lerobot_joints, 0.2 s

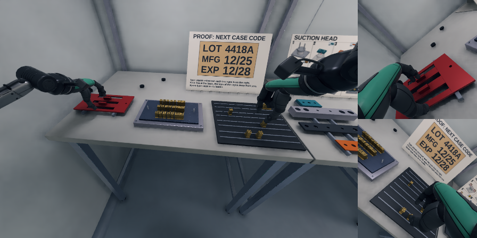R joints 76 81 -46 131 72 -82 48, 466 -272 127, 0 0 -100, 100 0 0, 16, tips 15 25 124, 15 68 126, 7 44 74, -10 40 66, -21 39 60. L joints 78 61 -62 88 63 -48 20, 678 323 48, 24 -4 -97, -96 15 -24, 61, tips 15 -9 125, 24 -85 125, 6 -85 125, -10 -40 66, -22 -39 60. Torso joints 180. Base. Camera 181 -4 373, 74 -4 -67, -5 -100 1
{"right_j1.pos": 76.0, "right_j2.pos": 81.4, "right_j3.pos": -45.7, "right_j4.pos": 130.8, "right_j5.pos": 72.2, "right_j6.pos": -81.5, "right_j7.pos": 47.5, "right_grip.pos": 17, "right_thumb_x.pos": 15.0, "right_thumb_y.pos": 25.1, "right_thumb_z.pos": 124.1, "right_index_x.pos": 15.3, "right_index_y.pos": 68.2, "right_index_z.pos": 125.7, "right_middle_x.pos": 6.5, "right_middle_y.pos": 43.8, "right_middle_z.pos": 73.9, "right_ring_x.pos": -9.7, "right_ring_y.pos": 40.2, "right_ring_z.pos": 66.0, "right_little_x.pos": -21.0, "right_little_y.pos": 39.2, "right_little_z.pos": 59.6, "left_j1.pos": 78.1, "left_j2.pos": 61.4, "left_j3.pos": -61.9, "left_j4.pos": 88.5, "left_j5.pos": 63.2, "left_j6.pos": -47.7, "left_j7.pos": 20.1, "left_grip.pos": 64, "left_thumb_x.pos": 15.1, "left_thumb_y.pos": -8.5, "left_thumb_z.pos": 124.6, "left_index_x.pos": 23.7, "left_index_y.pos": -84.9, "left_index_z.pos": 125.3, "left_middle_x.pos": 6.0, "left_middle_y.pos": -85.1, "left_middle_z.pos": 125.3, "left_ring_x.pos": -9.7, "left_ring_y.pos": -40.4, "left_ring_z.pos": 65.8, "left_little_x.pos": -21.7, "left_little_y.pos": -39.3, "left_little_z.pos": 59.7, "t1.pos": 180.2, "forward.pos": 0.0, "left.pos": 0.0, "turn_left.pos": 0.0}

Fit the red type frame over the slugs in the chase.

{"right_j1.pos": 76.0, "right_j2.pos": 81.3, "right_j3.pos": -45.7, "right_j4.pos": 130.8, "right_j5.pos": 72.1, "right_j6.pos": -81.6, "right_j7.pos": 47.5, "right_grip.pos": 16, "right_thumb_x.pos": 14.8, "right_thumb_y.pos": 25.2, "right_thumb_z.pos": 124.1, "right_index_x.pos": 15.8, "right_index_y.pos": 67.9, "right_index_z.pos": 125.6, "right_middle_x.pos": 6.4, "right_middle_y.pos": 43.3, "right_middle_z.pos": 73.6, "right_ring_x.pos": -9.8, "right_ring_y.pos": 40.2, "right_ring_z.pos": 66.1, "right_little_x.pos": -21.6, "right_little_y.pos": 39.3, "right_little_z.pos": 59.1, "left_j1.pos": 77.1, "left_j2.pos": 61.8, "left_j3.pos": -62.1, "left_j4.pos": 89.2, "left_j5.pos": 61.9, "left_j6.pos": -46.9, "left_j7.pos": 21.6, "left_grip.pos": 64, "left_thumb_x.pos": 15.2, "left_thumb_y.pos": -8.2, "left_thumb_z.pos": 124.6, "left_index_x.pos": 23.7, "left_index_y.pos": -85.1, "left_index_z.pos": 125.3, "left_middle_x.pos": 6.0, "left_middle_y.pos": -85.4, "left_middle_z.pos": 125.8, "left_ring_x.pos": -9.7, "left_ring_y.pos": -40.4, "left_ring_z.pos": 65.8, "left_little_x.pos": -21.3, "left_little_y.pos": -38.7, "left_little_z.pos": 59.1, "t1.pos": 180.2, "forward.pos": -0.1, "left.pos": -0.1, "turn_left.pos": 0.0}
